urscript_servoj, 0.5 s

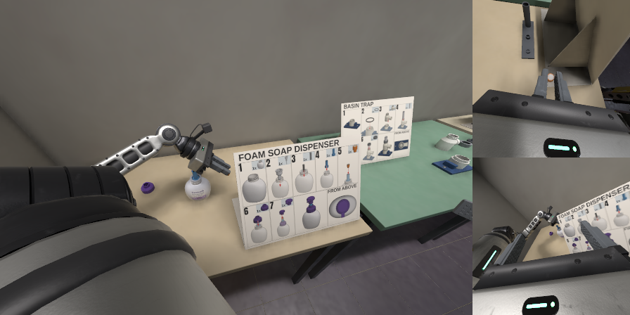R joints 19 26 3 136 -78 74 0, 324 -73 378, 12 99 -7, 90 -14 -40, 110. L joints -33 52 36 119 96 -65 132, 362 346 158, 53 -56 -63, -73 -68 0, 14. Torso joints 484. Base. Head 43 39. Camera 103 58 528, 56 53 -64, 68 -73 0
servoj([0.3390, 0.4514, 0.0556, 2.3809, -1.3558, 1.2968, 0.0002]) # right
rq_move(0) # right
servoj([-0.5792, 0.8996, 0.6311, 2.0749, 1.6818, -1.1366, 2.2989]) # left
rq_move(221) # left
set_torso([0.484])
set_base([0.000, 0.000, 0.0000])
set_head([0.7504, 0.6894])

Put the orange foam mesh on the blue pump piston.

servoj([0.3404, 0.4514, 0.0533, 2.3804, -1.3586, 1.2961, 0.0016]) # right
servoj([-0.8573, 0.4687, 1.0719, 2.3851, 1.5869, -1.2462, 2.4508]) # left
rq_move(230) # left
set_base([0.000, 0.000, 0.0004])
